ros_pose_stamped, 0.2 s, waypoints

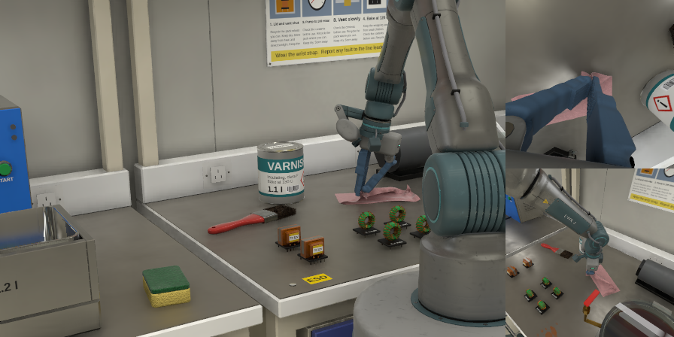R 569 246 35, 1 20 -98, 13 97 20, 0. Camera -1033 0 490, 93 29 -24, 29 -95 -4
pose: {position: {x: 0.5690, y: 0.2460, z: 0.0351}, orientation: {x: -0.065, y: -0.993, z: -0.099, w: 0.002}}
gripper: {position: 0.0000}

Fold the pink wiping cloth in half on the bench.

pose: {position: {x: 0.5867, y: 0.2566, z: 0.0501}, orientation: {x: -0.244, y: -0.965, z: -0.091, w: 0.032}}
